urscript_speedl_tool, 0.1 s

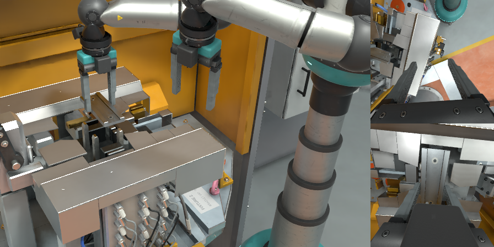R -175 632 988, 1 100 -3, -84 -1 -54, 52. L 40 497 819, 1 99 17, 83 9 -54, 69. Camera 811, 3 57 82, 100 -5 0

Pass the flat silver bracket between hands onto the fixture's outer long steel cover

speedl(in_tool([0.062, 0.011, -0.043, 0.02, 0.15, 0.03]), a=5) # right
rq_move(122) # right
speedl(in_tool([-0.115, -0.095, 0.041, 0.29, 0.28, -1.04]), a=5) # left
rq_move(35) # left
